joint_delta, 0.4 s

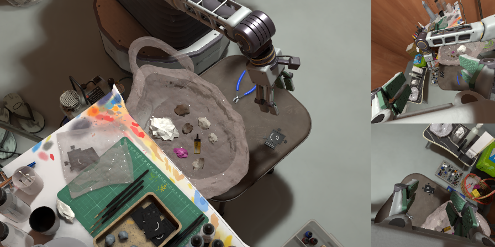R joints 29 -7 1 83 0 -85 164, 728 -182 674, 45 13 -89, 28 -96 1, 75. L joints 19 14 -18 136 46 -87 144, 488 16 931, 48 -71 -51, -86 -29 -41, 112. Torso joints 177. Camera 980 -718 1698, -31 27 -91, 64 77 1

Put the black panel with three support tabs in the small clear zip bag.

R604501492336464415523500
